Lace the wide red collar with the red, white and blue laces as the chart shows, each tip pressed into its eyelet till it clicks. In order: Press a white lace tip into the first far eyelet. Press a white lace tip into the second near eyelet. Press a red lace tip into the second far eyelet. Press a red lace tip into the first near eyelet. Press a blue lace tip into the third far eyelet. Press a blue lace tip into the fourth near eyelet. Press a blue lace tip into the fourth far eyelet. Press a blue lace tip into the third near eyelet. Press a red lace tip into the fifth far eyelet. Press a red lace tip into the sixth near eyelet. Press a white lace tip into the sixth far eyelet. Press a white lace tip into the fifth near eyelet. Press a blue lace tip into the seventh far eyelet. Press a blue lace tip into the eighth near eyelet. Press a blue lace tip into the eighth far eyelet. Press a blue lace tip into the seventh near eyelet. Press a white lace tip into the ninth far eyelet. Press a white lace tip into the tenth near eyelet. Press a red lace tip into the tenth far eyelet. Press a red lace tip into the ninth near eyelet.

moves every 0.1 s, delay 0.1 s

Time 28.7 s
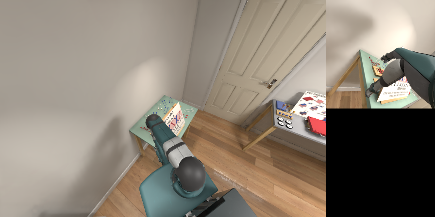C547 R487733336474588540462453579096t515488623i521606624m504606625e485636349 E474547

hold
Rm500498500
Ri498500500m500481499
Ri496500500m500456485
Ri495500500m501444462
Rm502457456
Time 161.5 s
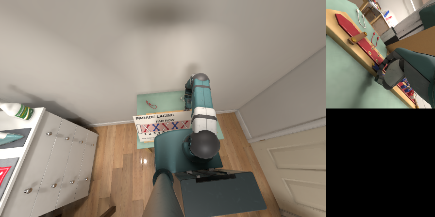C563 R554737364482596478506479402000t517537607i519551609m507543574e551620352 E494563

Rt501508496i501492495
Rm500500497
Rm500500497
R500499500m500500497
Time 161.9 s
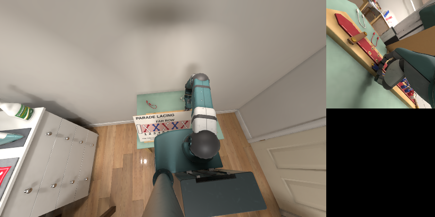C563 R554737364482596478506479402000t518537606i522551608m507543571e551620352 E494563

R500497500m500500497
R501492500t500507497i498494496m500500497
R501486500t500505498i498496497m500500497
R500482500t500504498i498496497m500500497
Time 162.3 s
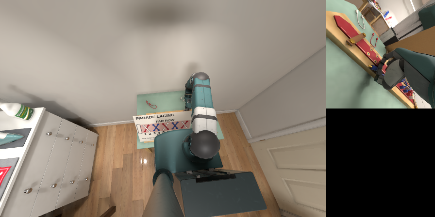C563 R554735364482596478506479402000t518537607i521551608m507544567e551618352 E494563

R500481500m500501498
R500487500
hold
hold
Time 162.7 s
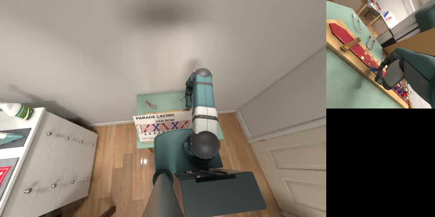C563 R554728364482596478506479402000t517537607i519551608m507544564e551611352 E494563

Rm500500501
hold
hold
R495488497500497503500
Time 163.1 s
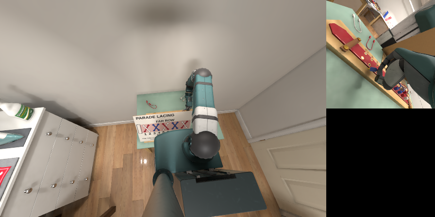C563 R554728364482596478506479403000t517537607i519551608m507544565e551611352 E494563

R487477494500492506500
R471474488500483512500
R457479481499475517500t501505498i501495497m500500499
R448487478497471519500t501506497i501494496
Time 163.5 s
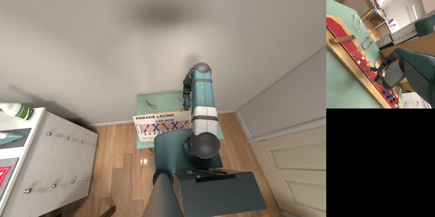C563 R545720360475593474526481405000t517537607i519551608m507544565e546602352 E494563

R446495477496469520500t501507497m500501498
R447498478495469520500t501507496i501493495
R449499478494469519500t502508496i502492495
R453499480494472517500t501508496
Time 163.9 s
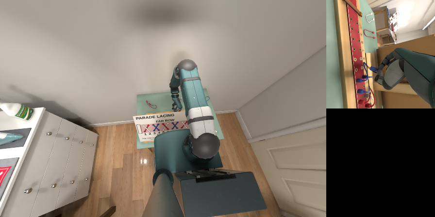C563 R522717349466582455569489428000t518537607i522551608m507545563e528596351 E494563

R462500482494476514500
R482503486496486511500
R501507491497495507500
R508505496t502507496i502493495
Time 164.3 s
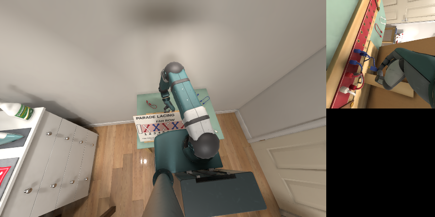C563 R509718342467573440587500451000t517538607i519551608m507545563e513597348 E494563

Rt501505498i501495497
Rt501504498i501496497
Rm500499501
hold
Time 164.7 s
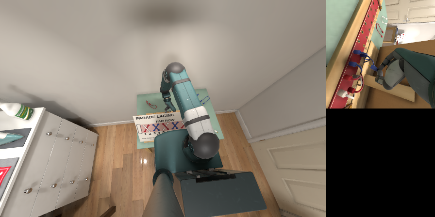C563 R511718341465571439587500451000t517538607i519551608m507545563e514598348 E494563

Rm500499502
hold
hold
hold
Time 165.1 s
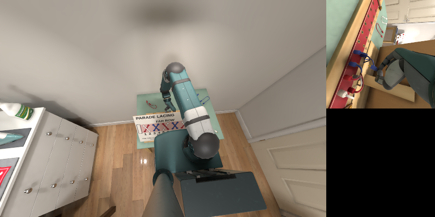C563 R511718341465571439587500451000t517538607i519551608m507544565e514598348 E494563

hold
R499501500
R496505500500499500500
R494509501500498500500
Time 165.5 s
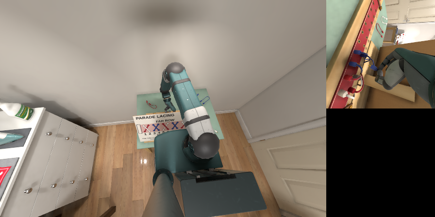C563 R510719341466571439587500451000t517538607i519551608m507544565e514598348 E494563

R495515501
R498518501
R501516500
R501511500
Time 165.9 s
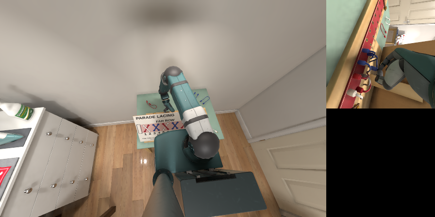C563 R509725341467571438588500453000t517538607i519551608m507544565e512604348 E494563

R500506500
R500504500
R500503500
R500503500
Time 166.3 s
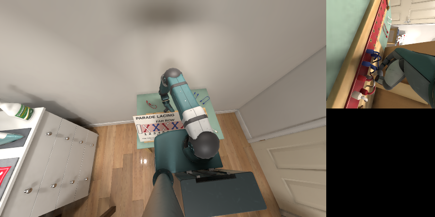C563 R509728341467571438588500453000t517538606i519551608m507544565e512607349 E494563

R500502500
R500502500
Ri501495497
R501502501t502505497i501494496m500501499
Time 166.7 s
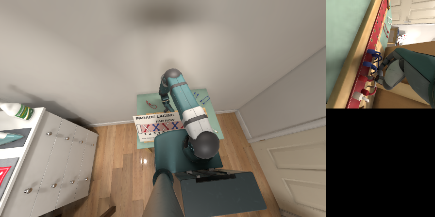C563 R509729341467571438588500453000t516538606i519551608m507544565e512608349 E494563

R501501502t502506497m500501498
R502501503500501500500t502507497i502493496
R503501504t502508496i502492495
R503501504500501500500
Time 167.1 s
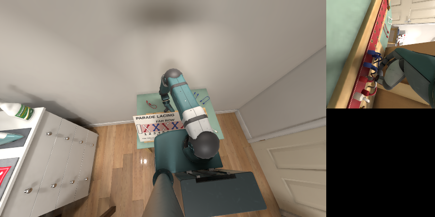C563 R509729342466572439588500452000t517538606i522550608m507545563e512608349 E494563

R503502504500501500500
R503502504500501500500
hold
hold
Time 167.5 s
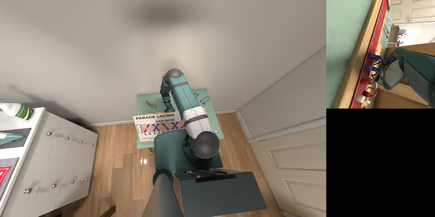C563 R510729344465572440587501451000t516538606i519550608m507545563e514609349 E494563

hold
hold
hold
hold
hold
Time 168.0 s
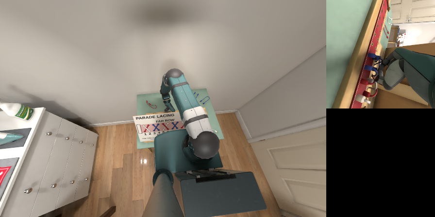C563 R510729344465572440587501451000t516537606i519550608m507545563e514609349 E494563

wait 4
R501502501
R501503501
R500504500
R500505500
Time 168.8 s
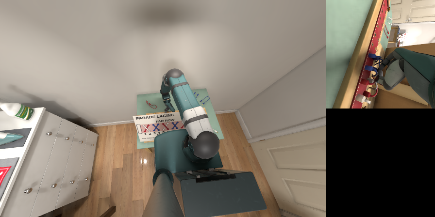C563 R510729344465572440587501450000t516537606i519550608m507545563e514609349 E494563

R501506499
R501507499
R500507499
R500508500
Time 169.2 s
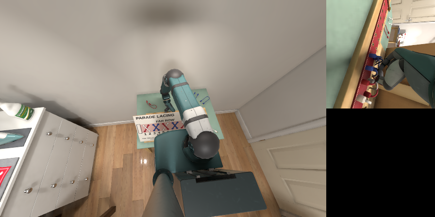C563 R510729344465572440587501450000t516538606i519551607m507545563e514610350 E494563

R500509500
R500500501500500500500
hold
R500500500
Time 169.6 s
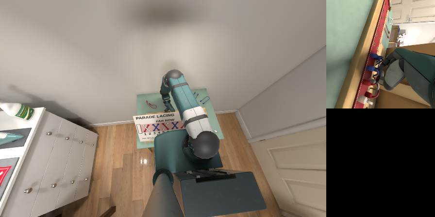C563 R510730344465572440587501450000t515538605i519552609m507545563e514610350 E494563

hold
hold
R500502500
hold
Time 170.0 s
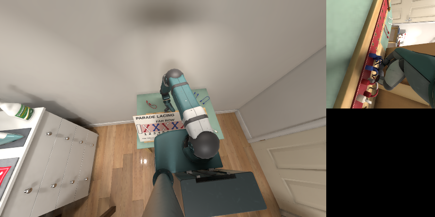C563 R510729344465572440587501450000t515538605i519551608m507545563e514609349 E494563

hold
hold
hold
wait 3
R500501500499500500500
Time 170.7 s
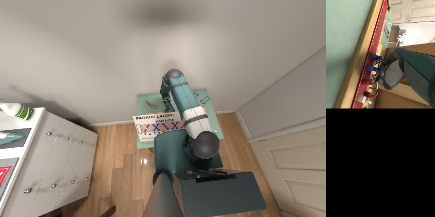C563 R510729344465572440587501450000t515539605i519551608m507545563e514609349 E494563

R500500499
R501501498
hold
R501502498
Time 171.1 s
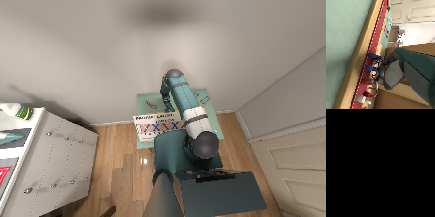C563 R510729344465572439587500450000t515539605i519550608m507545563e514609349 E494563

R500503498
R499503498
R499504498
R501504498
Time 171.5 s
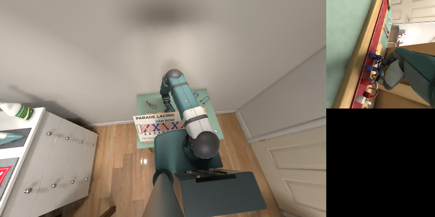C563 R510729343465572439587500451000t515539605i519550608m507545563e514609349 E494563

hold
R502503500t503506498
R501504501
R501504501
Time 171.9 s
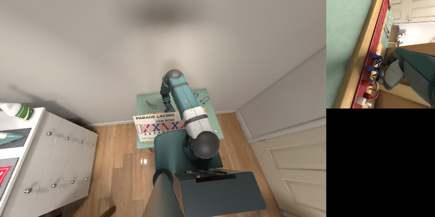C563 R510730343465572439587500450000t515539605i519550608m507545563e514610349 E494563

R500504502
R499504501
R499505500
hold
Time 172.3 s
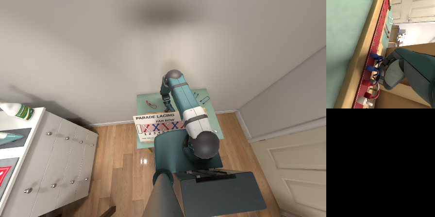C563 R510730343465572439587500451000t515539605i519550608m507545563e514611350 E494563

R500506500
hold
R501506500
hold
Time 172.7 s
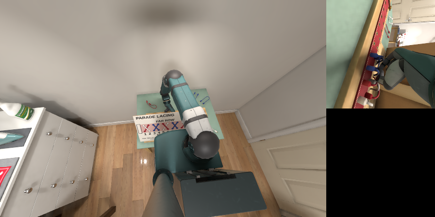C563 R510731343465572439587500451000t515539604i519550608m507545563e514611350 E494563

hold
hold
hold
R500503501t503505499i501493496
Rt503500500i500500497m500499503
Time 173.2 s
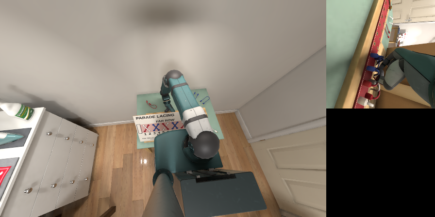C563 R510731343465572440587500450000t515540604i519550608m507545563e514611350 E494563

R500502501t502494502i498508499m499500506
R500500502t502491503i496512499m499499510
R502495502499501500500t503490504i498512501m500499508
R503489504t503491503i499507501m500498504
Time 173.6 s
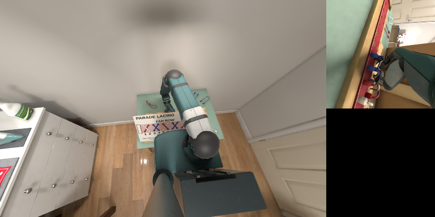C563 R510730343465572440587500450002t516534605i518559607m506544571e514610349 E494563

R504481506500502500500t501496500m500500502
R506477505499501502500t500500499
R513484498497497511500
R520495490496492522500i500499500
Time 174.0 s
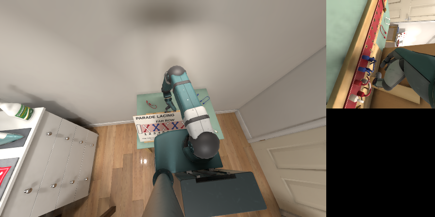C563 R512723345462570439586502449009t518529606i518564608m506543574e516605350 E494563

R523500488495488529500
R522501489496485533500
R520502489497484534500
R519502489498482535500
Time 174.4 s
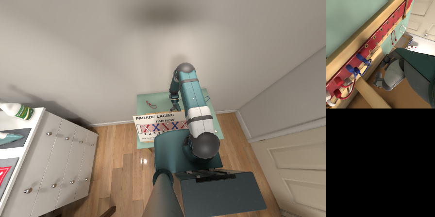C563 R521722340449546428585537464008t518530606i518563608m506543574e527602352 E494563

R518502490499482535500
R518502490500481534500
R518502490501481534500
R518502490502480533500
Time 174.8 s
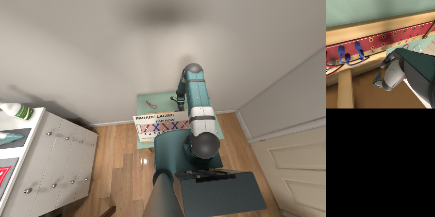C563 R529722335454520414563576483008t518530606i518563608m506543574e537603353 E494563

R518502490503480533500
R518502490504479533500
R517502490505478532500
R517502490505478531500
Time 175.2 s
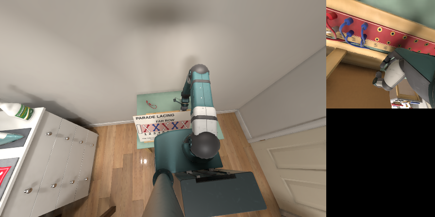C563 R538722330476506403523597501008t518530606i518563608m506543574e545605353 E494563

R517501490505477531500
R517501490505477531500
R516501491506476530500
R516501490507476530500
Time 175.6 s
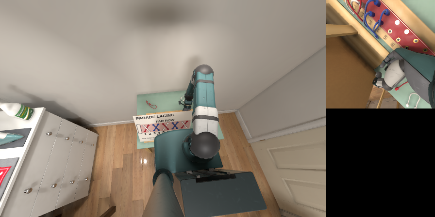C563 R546723326505509401476597508008t518530606i518563608m506543574e550605352 E494563

R517501490507476530500
R517501490507476530500
R517500490507476530500
R516500490508476529500
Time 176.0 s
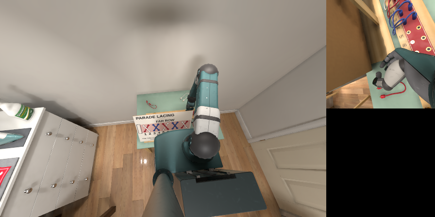C563 R555724322531528409435576502008t518530606i518563608m506543574e555603351 E494563

R516500489509476530500
R517501489509476530500
R517502489510476529500
R517503489511476529500
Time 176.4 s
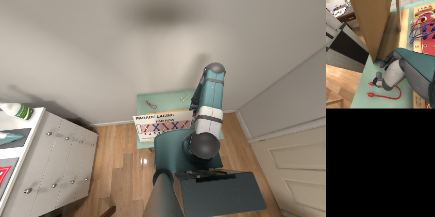C563 R563725318542555428412543482008t518530606i518563608m506543574e562600349 E494563

R516507490511476529500
R514511491512476528500
R510513493512477525500
R507514495511480521500
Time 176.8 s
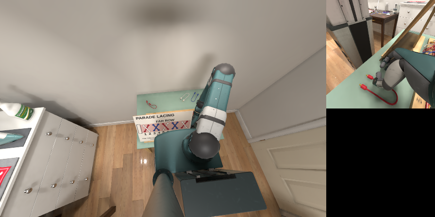C563 R569730315533582453411511456008t518530606i518563608m506543574e571598346 E494563

R505514497507487514500
R504513497504494508500
R502508499
hold
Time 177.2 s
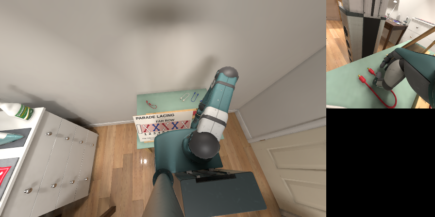C563 R571736314524591466418500443008t518530606i518563608m506543574e576601344 E494563

R499500500500500500500
hold
R501500499t499497501i499504500
R503501497504498503500
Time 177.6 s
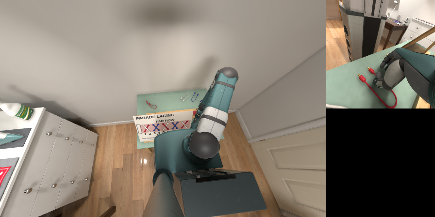C563 R571736314524591466418500442008t518530606i518563608m506543574e576602344 E494563

R505501494507496505500
R504500495506497504500t500499500
R502500498
hold
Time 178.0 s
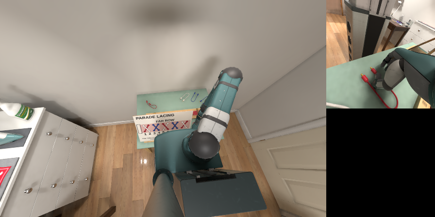C563 R572736312520594473420500439013t517527607i517567608m506544574e580600342 E494563

hold
hold
hold
hold
R499500501
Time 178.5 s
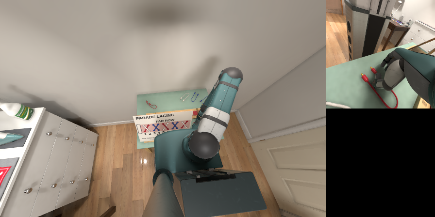C563 R572736312520594473420500439013t517527607i517567608m506544574e580600342 E494563

hold
hold
hold
R500504500t501505500i501495500
R500509500
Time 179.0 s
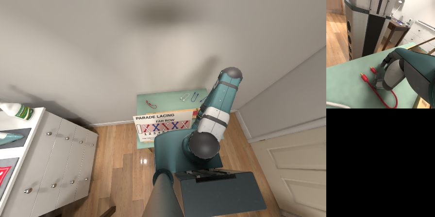C563 R572736312521594473421500439013t517527607i517567608m506544574e579600342 E494563

R500513500t500505500i501494500
R500514500i501494500
R500511500500500500500i500494500
R499506499t500497500i501494500
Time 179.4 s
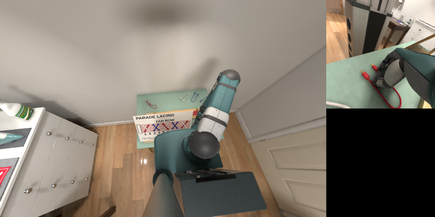C563 R572741313521594473421500439005t518532607i518561608m506544574e580605343 E494563

Rt500495500i501494500
Ri501495500
R501502501i500495500
Ri500496500
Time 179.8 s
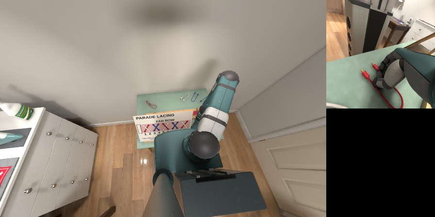C563 R572742312521594473421500439004t518530606i519554608m506544574e580606343 E494563

Ri500496500
Ri501496499
Rt500502500i500498499
Rt500505499i501496497m500500497
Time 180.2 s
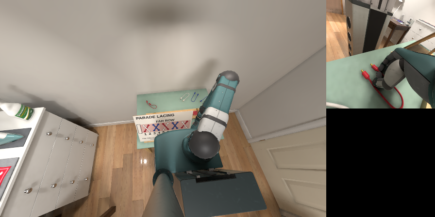C563 R572742312521594473421500439002t518530605i520549607m506544574e580606343 E494563

Rt500507498i501495496
Rt500507498i501494496m500500497
R500499500t500506498m500500497
R500497500t500506498i502493496m500500497
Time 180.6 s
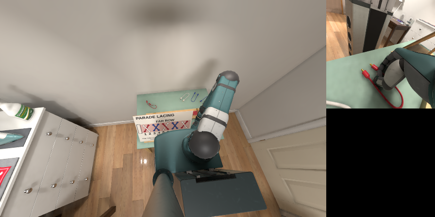C563 R572743313521594473421500439000t519535605i520548606m506544571e580606343 E494563

R500491500t500505498i501493496m500500497
R500486500t500503499i501495497m500500497
R500482499t500502499i501496497m500500497
R500481500m500500497
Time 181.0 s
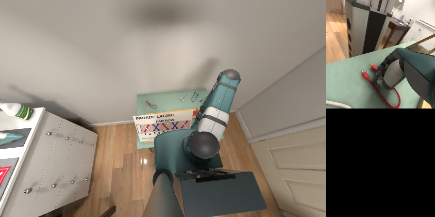C563 R572739312521594473421500439000t518535606i520549607m506544568e580603342 E494563

R499487500m500501498
hold
R500500500
hold
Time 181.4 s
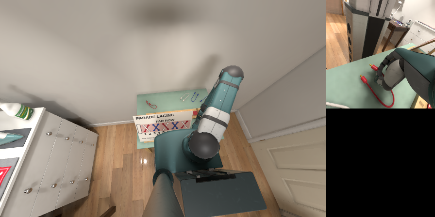C563 R572734312521594473421500439000t518535606i520549608m506545565e579597342 E494563

hold
R503485499500502500500
R507468497498506498500
R514455496493519491500
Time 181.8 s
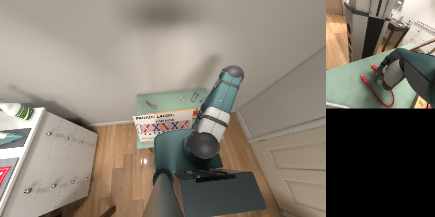C563 R572732312520594473420500440000t518535606i520549608m506545565e580595341 E494563

R520448496486532484500t500503499i501495497
R520443497482537480500t500504498i501494496m500500499
R515442497480537479500i501493496
R506441500479534478500t500505497i500493495m500500498
